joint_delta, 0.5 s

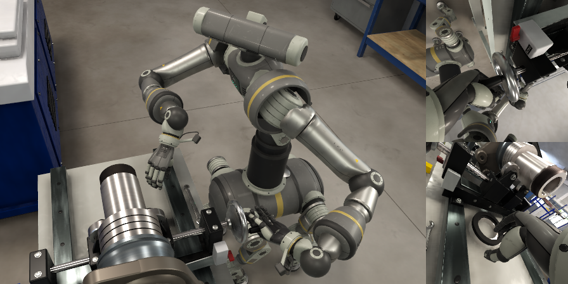R joints 87 10 -81 113 32 -70 51, 525 186 124, 14 16 -98, 63 75 21, 42, tips 13 12 105, 18 66 106, 3 66 105, -10 68 102, -23 69 92. L joints -35 44 59 103 148 -95 102, 338 429 194, 46 -77 46, 1 51 86, 0, tips 16 -47 100, 20 -50 107, 6 -38 104, -10 -38 102, -23 -40 92. Torso joints 179. Camera 679 948 1006, -28 -68 -68, -94 33 6

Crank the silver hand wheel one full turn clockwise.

R497504500502499503500501t500500500i500500500m500500500r500500500l500500500 L477483550586511537553500t501482487i495526489m499505496r500499499l500500500
